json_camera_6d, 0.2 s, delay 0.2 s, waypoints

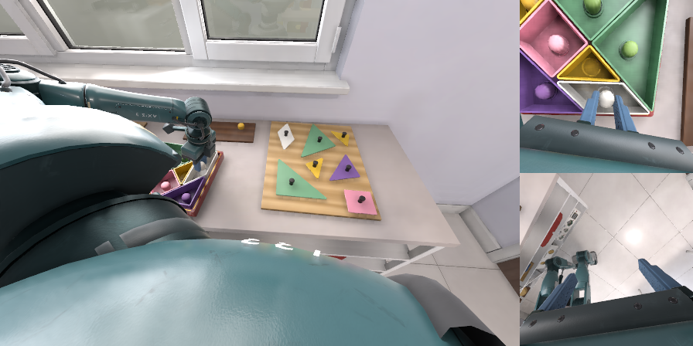R 461 236 84, 0 64 77, 77 49 -41, 110. L -199 -30 635, -21 56 80, 38 -71 60, 27. Base. Head 40 50. Camera 526, 0 -64 -77
{"right": {"position": [0.461, 0.236, 0.084], "rotation": [0.642, -0.587, 0.493, 0.767, 0.492, -0.413], "gripper": 0.110}, "left": {"position": [-0.199, -0.030, 0.635], "rotation": [-0.902, -0.427, 0.062, 0.376, -0.709, 0.596], "gripper": 0.027}, "base": [0.000, 0.000, 0.000], "head": [0.697, 0.872]}

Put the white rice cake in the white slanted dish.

{"right": {"position": [0.461, 0.236, 0.084], "rotation": [0.642, -0.587, 0.493, 0.767, 0.492, -0.413], "gripper": 0.110}, "left": {"position": [-0.199, -0.029, 0.636], "rotation": [-0.902, -0.427, 0.063, 0.378, -0.709, 0.595], "gripper": 0.024}, "base": [0.000, 0.000, 0.000], "head": [0.685, 0.871]}
